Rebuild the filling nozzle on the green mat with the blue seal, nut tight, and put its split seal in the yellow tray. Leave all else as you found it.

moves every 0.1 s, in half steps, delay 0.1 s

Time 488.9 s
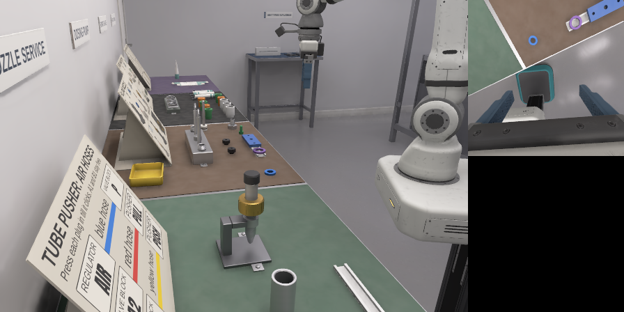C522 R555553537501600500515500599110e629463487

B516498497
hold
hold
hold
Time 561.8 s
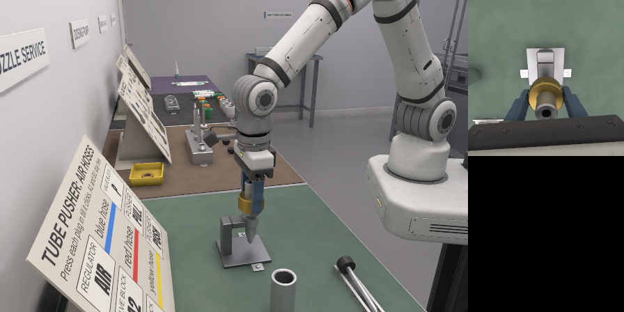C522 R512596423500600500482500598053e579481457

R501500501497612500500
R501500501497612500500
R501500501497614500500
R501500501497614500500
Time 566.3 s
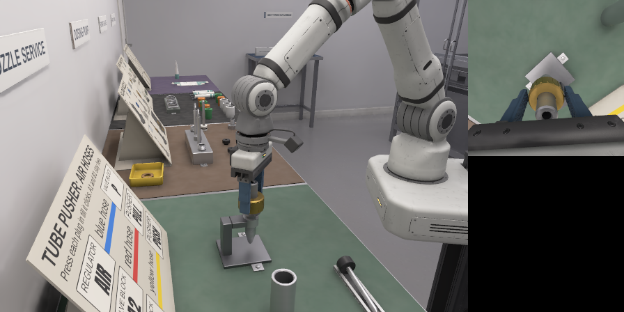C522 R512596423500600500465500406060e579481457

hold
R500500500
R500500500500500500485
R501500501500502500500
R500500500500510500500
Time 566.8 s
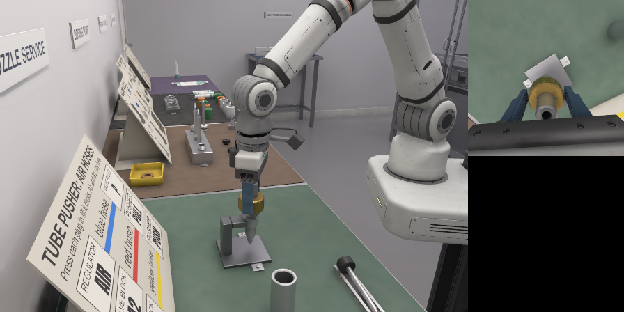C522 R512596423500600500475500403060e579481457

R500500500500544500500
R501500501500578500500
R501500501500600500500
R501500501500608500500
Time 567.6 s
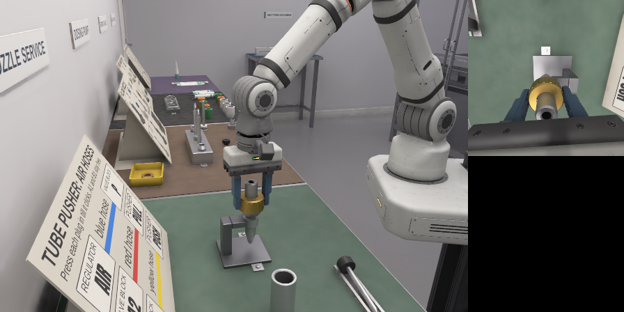C522 R512596423500600500402500480053e579481457

R501500501499614501500
R501500501499614501500
R501500501500612500500
R501500501500612500500
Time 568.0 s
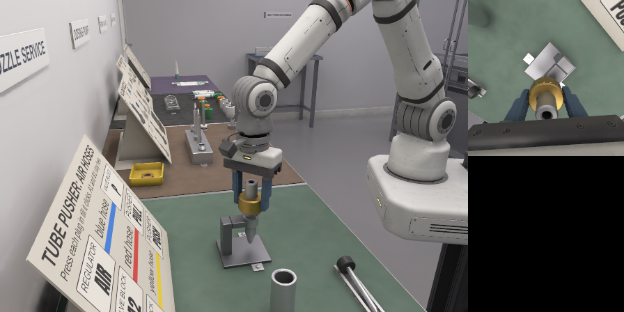C522 R512596423500600500426500567053e579481457

R501500501499614499500
R501500501499614499500
R501500501497614500500
R501500501497614500500
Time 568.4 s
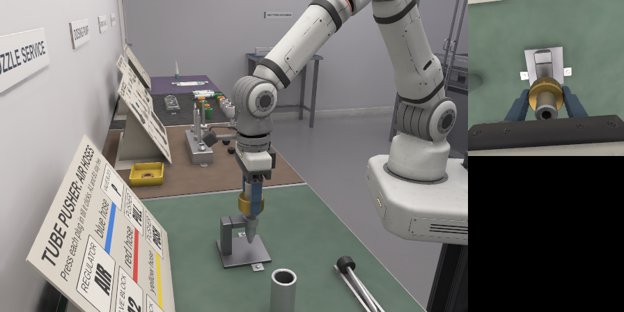C522 R512596423500600501500499600053e578481457

R501500501497612500500
R501500501497612500500
R501500501497614500500
R501500501499614501500
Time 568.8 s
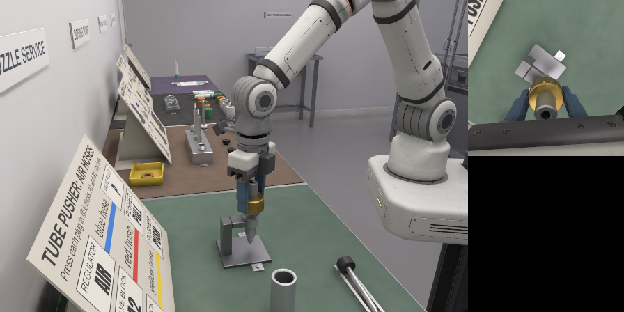C522 R512596423500600501566499575053e578481457

R501498501499614501500
R501498501499614501500
R501498501499614501500
R501498501499612501500
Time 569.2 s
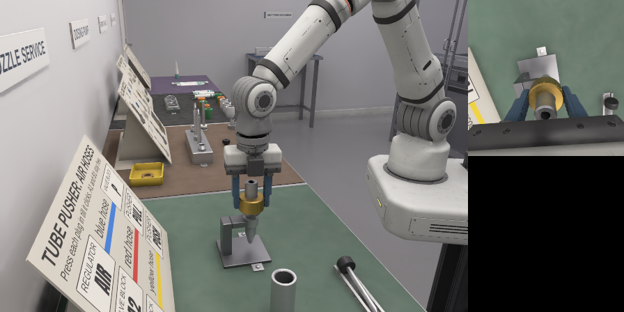C522 R512596423501600500600499501053e578481457

R501498501499608501500
R501498501499598501500
R501498501500562500500
hold
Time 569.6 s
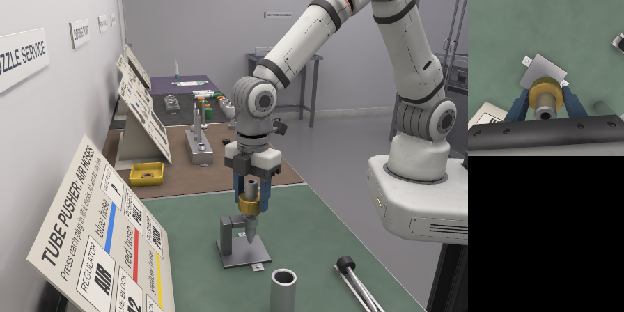C522 R512596423500600500572500430053e578481457

hold
R501498501500500500500
R501498501500500500510
R501498501500498500508
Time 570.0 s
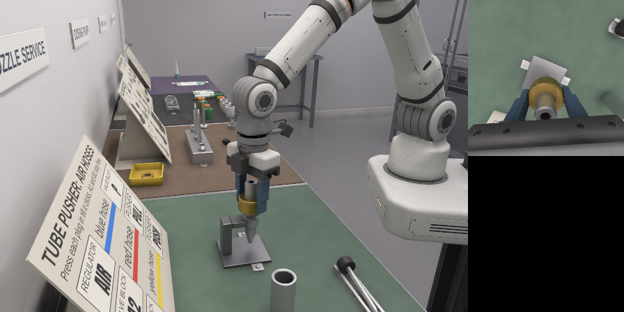C522 R512596423500600500564500423054e578481457

R500498500500488500500
R500500500500456500500
R500500500500422500500
R500500500501402501500
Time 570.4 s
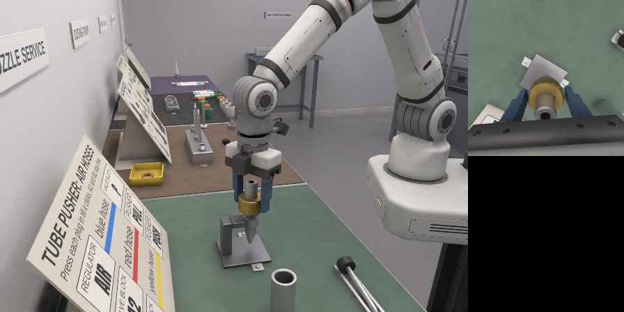C522 R512596423500600500579500439061e578481457

R500500500501392501500
R501500499500388500500
R500500500501386499500
R500498500500386500500
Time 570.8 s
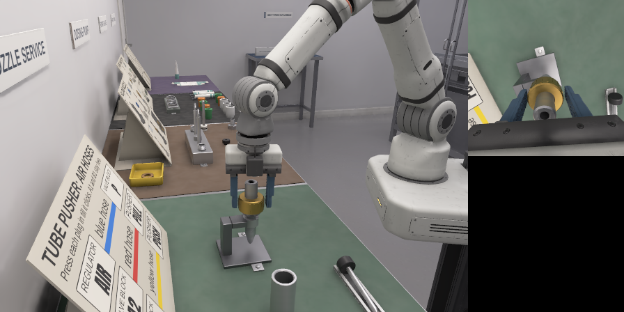C522 R512596423500600500597500524061e578481457

R500500500500386500500
R500500500500388500500
R500500500501388501500
R500500500501386501500
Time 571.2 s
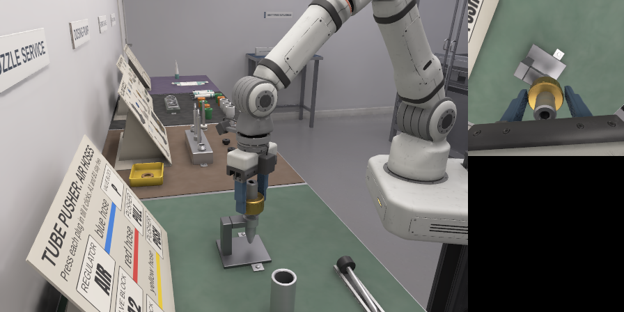C522 R512596423500600500548500588061e579481457

R501498501501386499500
R501500501501388499500
R500500500500388500500
R500500500501386501500
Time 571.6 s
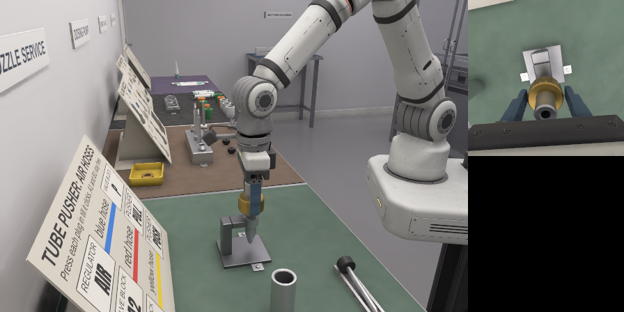C522 R512596423500600500477500597061e578481457

R500498500501386501500
R500500500500386500500
R500500500500388500500
R500500500501388501500
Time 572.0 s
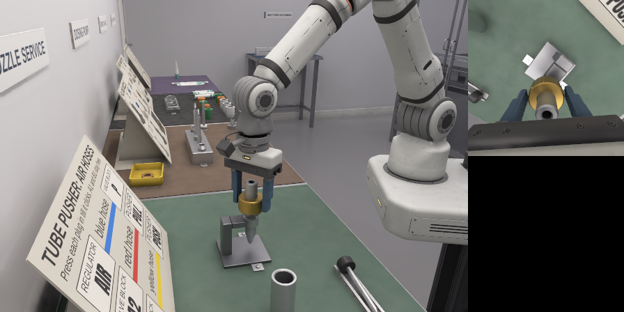C522 R512596423500600500412500548061e579481457

R500500500501386501500
R500500500501386499500
R500500500501388499500
R500498500500388500500
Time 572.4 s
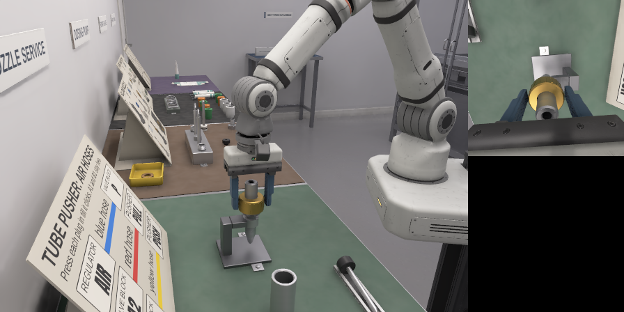C522 R512596423501600500405501468061e578481457

R500498500499388501500
R500498500501390501500
R500500500501402501500
R501500499500440500500
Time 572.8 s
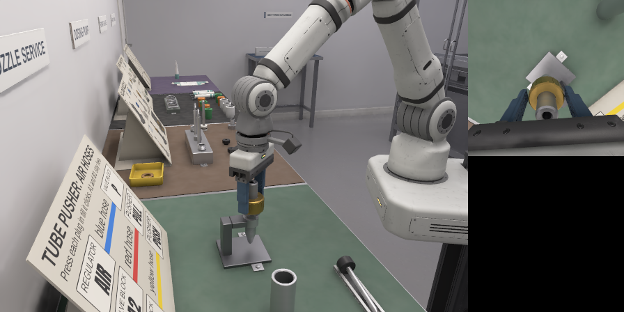C522 R512596423500600500458500409061e578481457

R501500501500478500500
hold
hold
R500500500500502500485
R500500500500510500500
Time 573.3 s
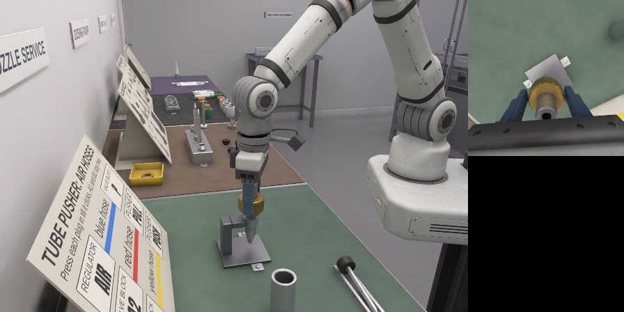C522 R512596423500600500474500403061e579481457

R500500500500544500500
R500500500500578500500
R501500501499600499500
R501500501497608500500
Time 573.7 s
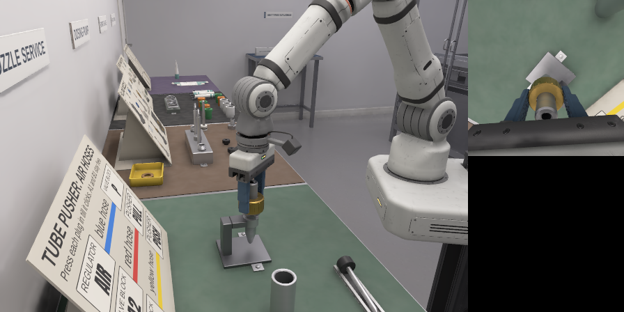C522 R512596423500600500439500420052e578481457

R501500501499612501500
R501500501500614500500
R501500501500614500500
R501500501500614500500
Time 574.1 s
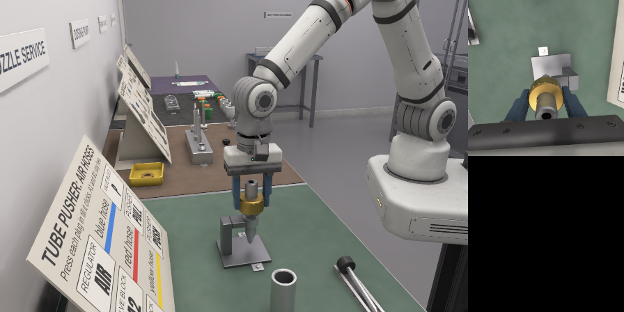C522 R512596423500600500400500501052e578481457

R501500501500614500500
R501498501499614501500
R501498501499612501500
R501498501500612500500
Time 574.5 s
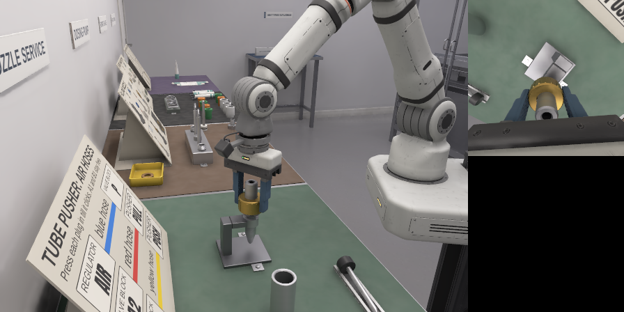C522 R512596423500600500426500567052e578481457

R501498501499614499500
R501498501499614499500
R501498501499614499500
R501498501499614499500
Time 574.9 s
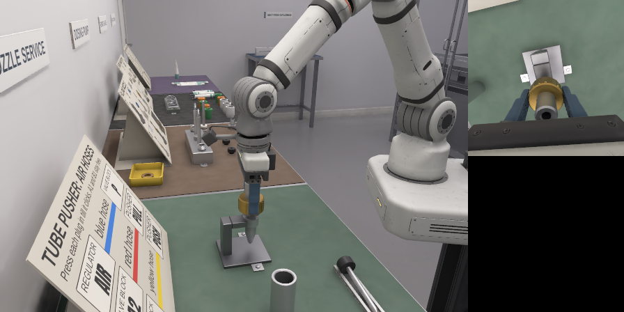C522 R512597423500600500510500599052e578482457

R501498501499614501500
R501498501499612501500
R503498500499612501500
R503498500497614500500
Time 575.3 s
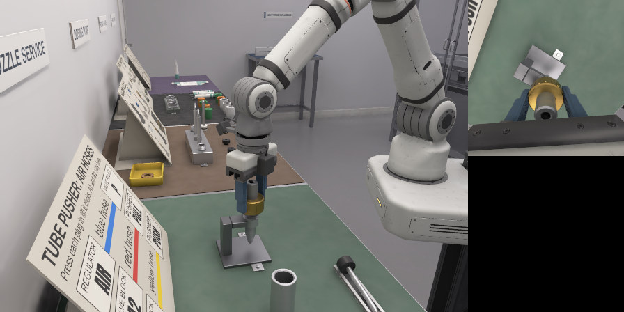C522 R512597423500600501574499568052e578482457

R503498500497614500500
R501498501499614501500
R501498501499614501500
R500498500499612501500
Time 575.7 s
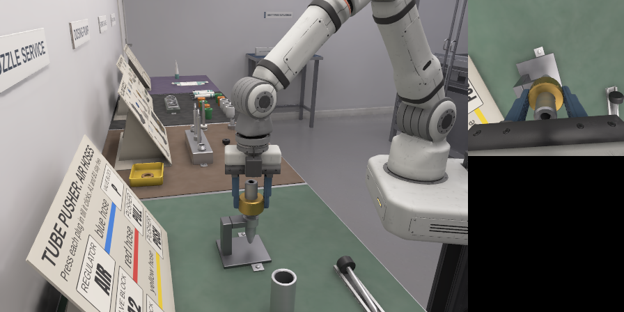C522 R512597423500600500598500480052e578481457

R500498500500608500500
R500498500500598500500
R500498500500562500500
hold
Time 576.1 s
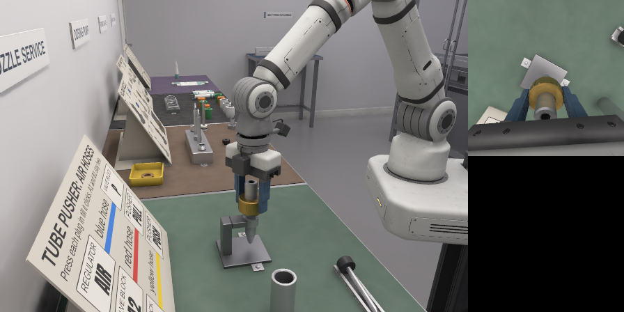C522 R512597423500600500567500426052e578482457

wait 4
R500496500
hold
hold
R500496500500498500510
R500496500500490500509
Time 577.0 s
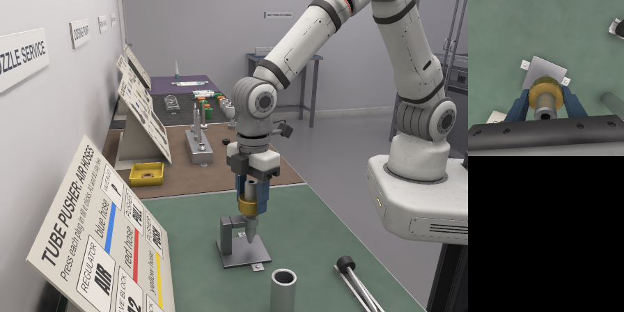C522 R512597423500600500565500424052e578482457

R500496500500458500500
R501500501500424500500
R501502501500400500500
R501500501501390501500
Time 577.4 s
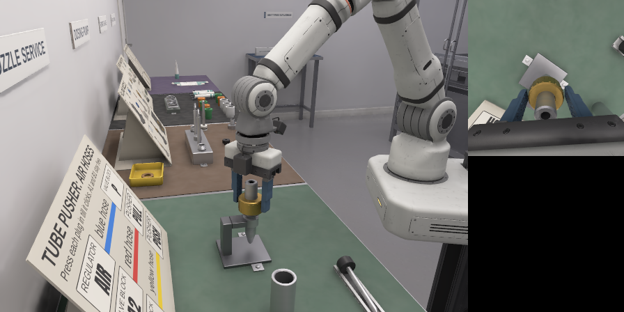C522 R512596423500600500589500454061e578481457

R500500500501388501500
R501500499500388500500
R500500500501386499500
R500500500501386499500
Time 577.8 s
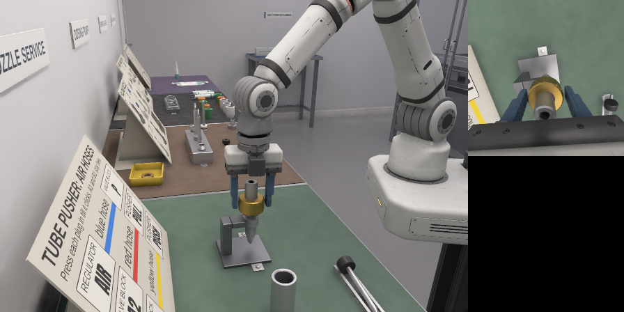C522 R512596423500600500594500534061e578481457

R500500500500386500500
R500500500500388500500
R501498501501388501500
R500500500501386501500
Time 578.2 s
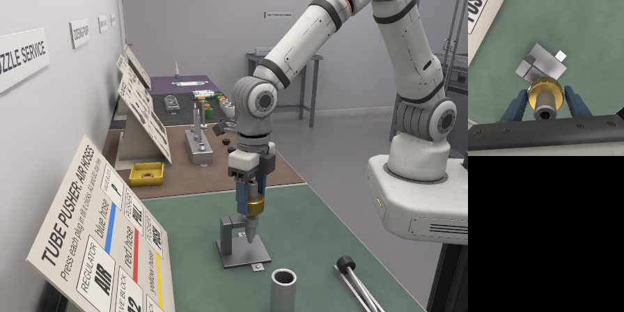C522 R512596423500600500548500588061e578481457

R500500500500386500500
R500500500501388499500
R500498500501388499500
R500500500501386501500
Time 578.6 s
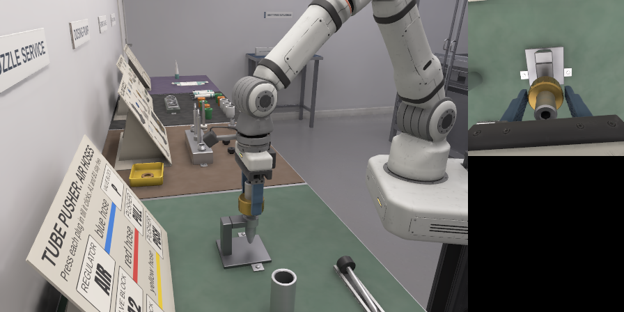C522 R512596423500600500458500591061e578481457

R500500500501386501500
R500500500500386500500
R500500500500388500500
R501500501500388500500
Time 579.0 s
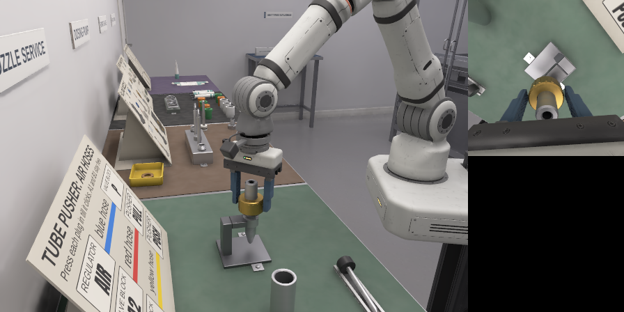C522 R512596423500600500404500529061e578481457

R501498501501386501500
R500498500501386501500
R500500500500388500500
R500500500501388499500
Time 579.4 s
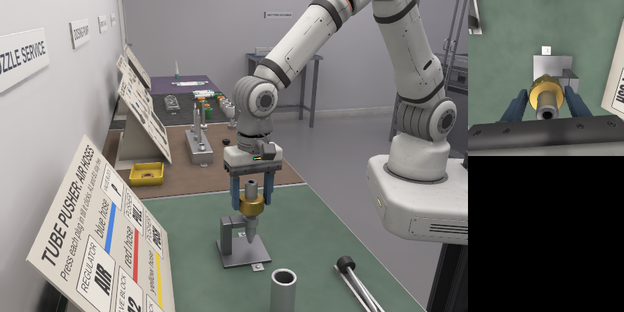C522 R512596423500600500409500458061e579481457

R500500500501392501500
R501500499501402501500
R500498500500438500500
hold
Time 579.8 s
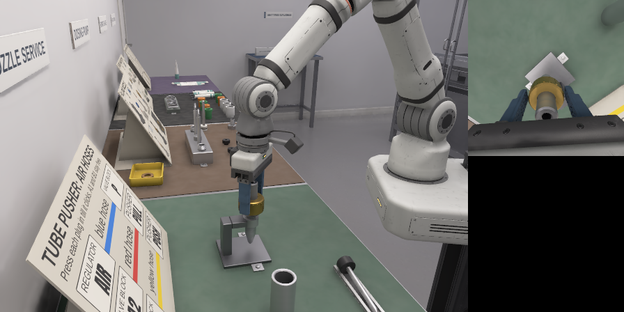C522 R512596423500600500465500406061e579481457

R500500500
hold
hold
hold
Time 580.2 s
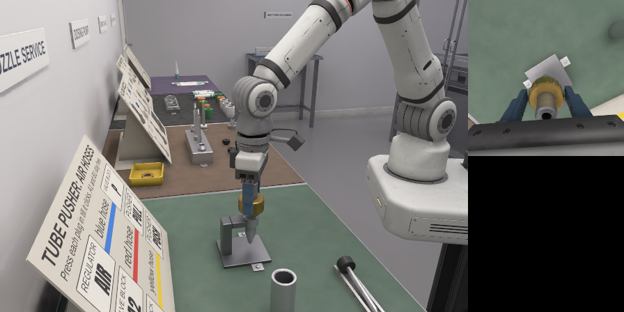C522 R512596423500600500474500403061e578481457

hold
R500500500
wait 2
R501500501500502500483
R501500501500508500500
R500500500500532500500
R500500500500560500500
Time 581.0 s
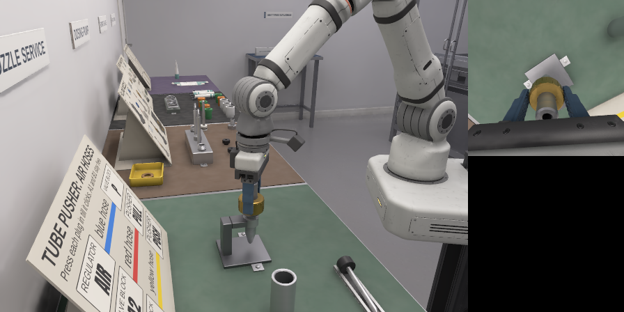C522 R512596423500600500469500405052e578481457

R499500501500586500500
R501500501500604500500
R501500501499612501492
R501500501497612500500
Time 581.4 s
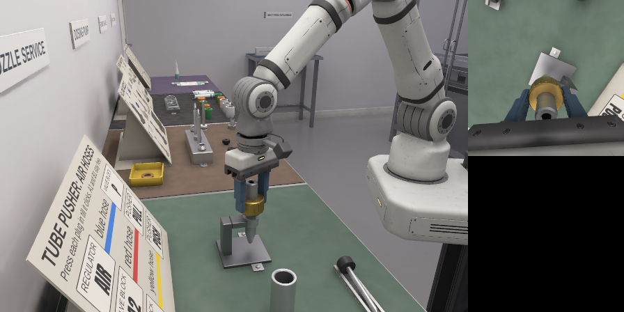C522 R512596423500600500417500444052e578482457

R501500501497612500500
R501500501499614501500
R501500501499614501500
R501500501499614501500
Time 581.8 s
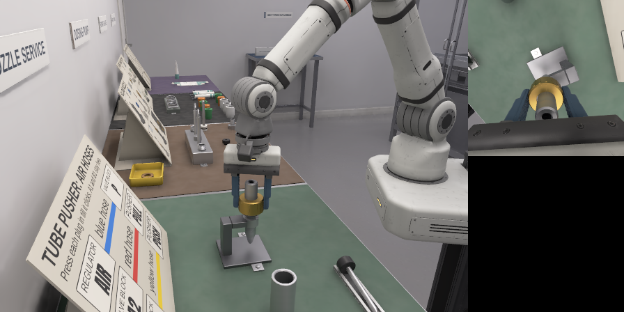C522 R512597423501600500403500523052e578482457

R501500501499614501500
R501500501499614501500
R501500501499612501500
R501500501499612501500
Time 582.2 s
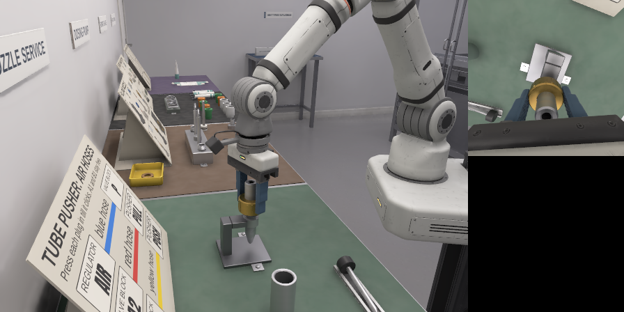C522 R511597423500600500451500587052e578482457

R501500501500614500500
R501500501500614500500
R503500500500614500500
R503500500499614501500
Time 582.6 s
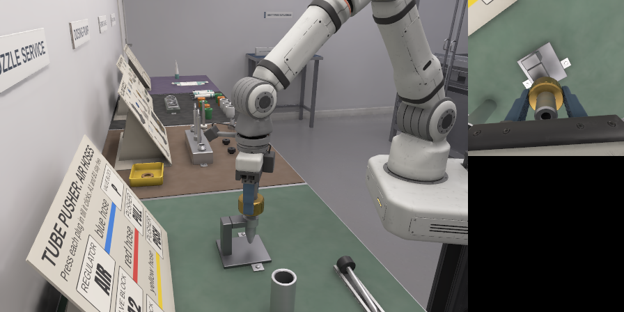C522 R511597423500600500542500591052e578482457

R503500500499612501500
R503500500497612500500
R503500500497614500500
R503500500499612501500
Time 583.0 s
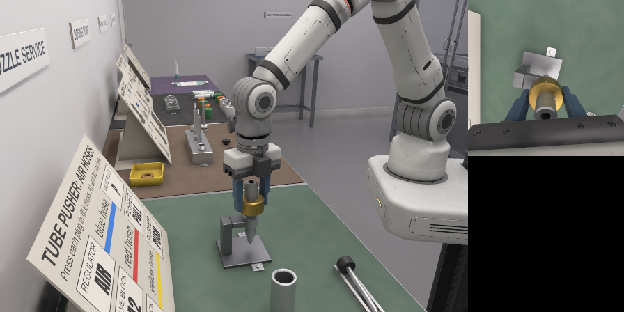C522 R512597423500600501595499531052e578482457

R503500500499602501500
R501500499499590501500
R501500499499576501500
R500500500499564501500
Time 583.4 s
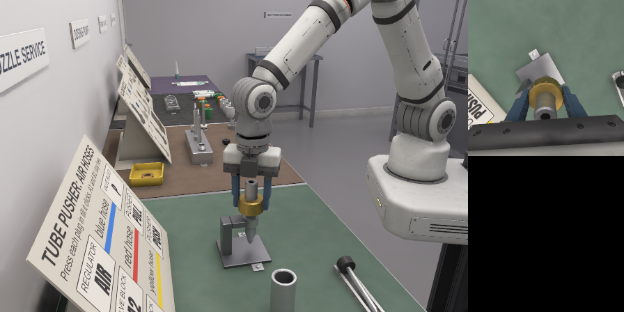C522 R512597423501600501596499471052e578482457

R500500500499556501500
R500500500499548501500
R500500500500530500500
hold
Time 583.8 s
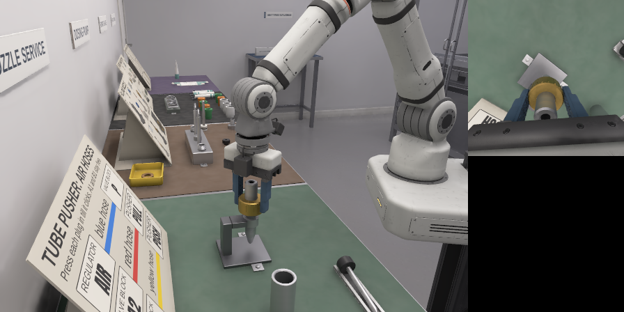C522 R512597423501600500580499440054e578482457

R500500500500506500500
hold
R500498500500504500536
hold
R500496500
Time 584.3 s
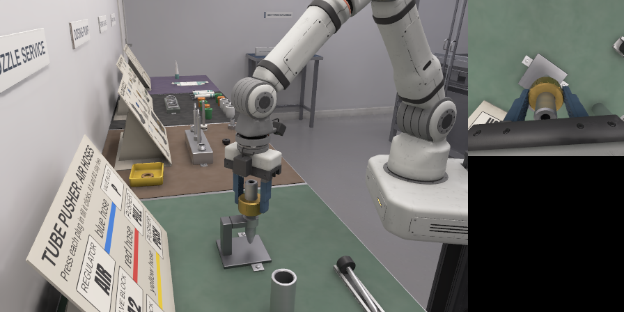C522 R512597423501600500579500439054e578482457

hold
R500492500
R500474500
R503452500499500501500
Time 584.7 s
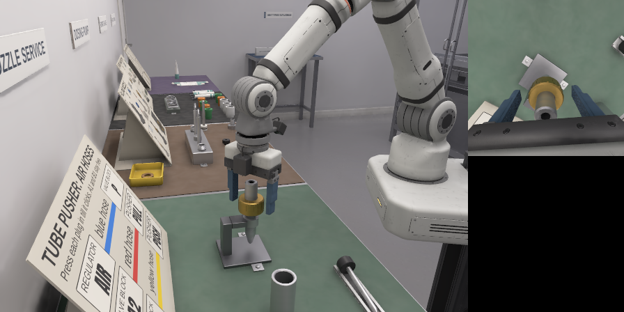C522 R512596423501600500578500438088e578481457

R511436502495492506500
R524428503491484508500
R543432506485478511500
R558444506481472512500
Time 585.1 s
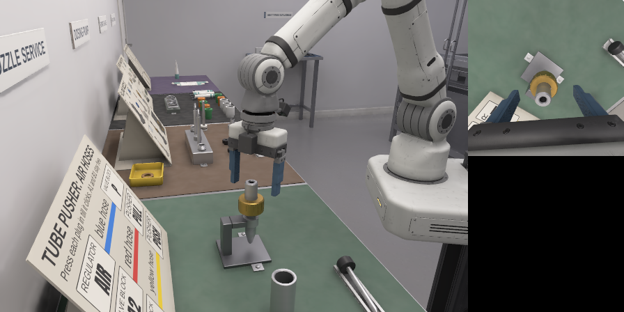C522 R515582423496600495583500444090e591473464

R574464504479470511500
R582482501479470508500
R585506495478470507500
R583524491476470506500
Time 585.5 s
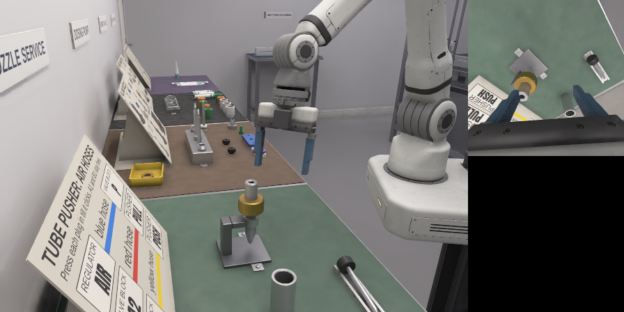C522 R529575424491598480592500461090e604467471

R576540487476470506500
R567550482476470506500
R559560475476470503500
R552568471476470500500
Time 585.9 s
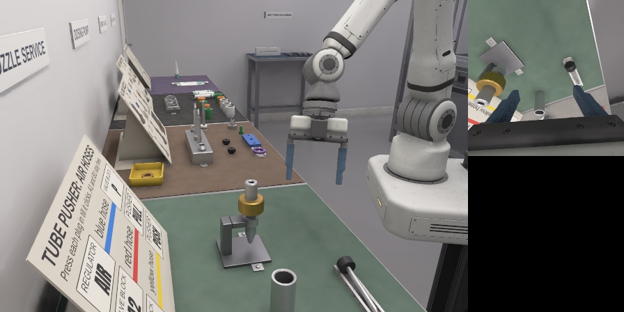C522 R545583421493592462598500482090e611465474

R542574471476470500500
R535576470476470500500
R529576467474470499500
R522574466476470497500
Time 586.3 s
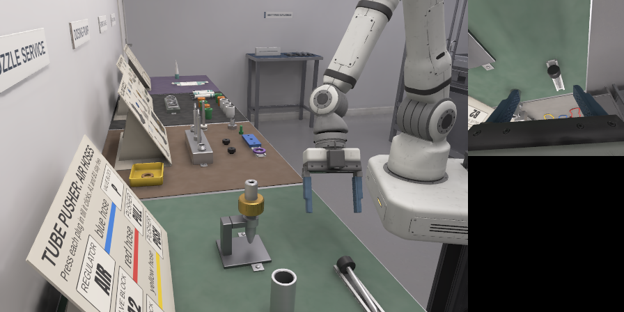C522 R555600413504583444600500506090e593472466

R514564472481476497500
R509550478489484498500
R505526488493494499500
R503508497497498500500
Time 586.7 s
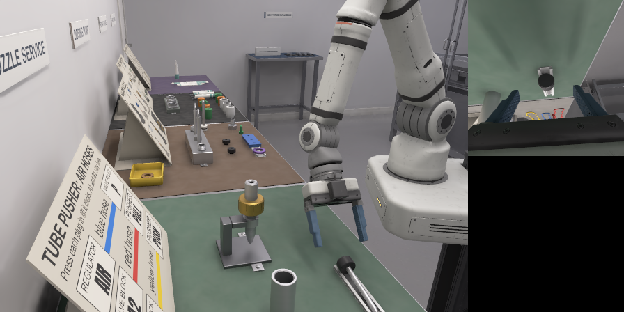C522 R558612408513576436598500520090e580480460

hold
hold
R505518486499498499460
R507534471499498499460
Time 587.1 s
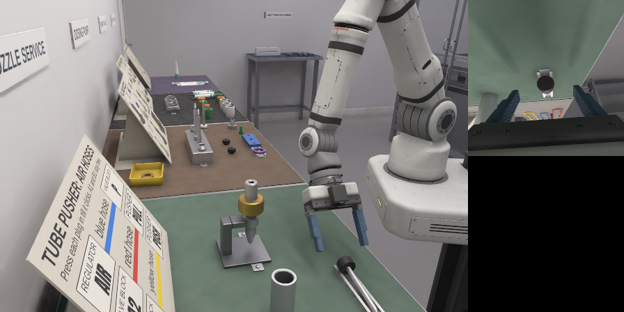C522 R558613408514575435598500521090e577482458

R507538468500498500460
R506528476499500501460
R505516486499500501460
R501506496500500500460
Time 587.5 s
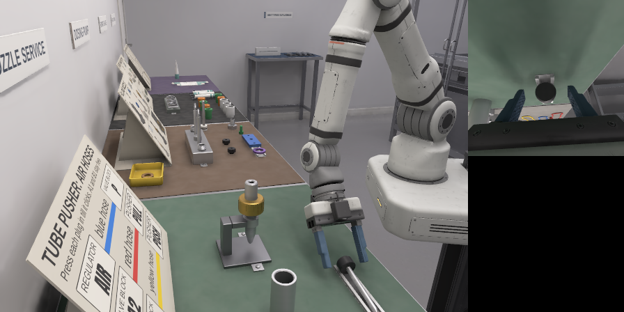C522 R560620402515574435598500522062e573487452

R500500500500500500460
R500498500500500500460
R500498500500500500460
R500500500
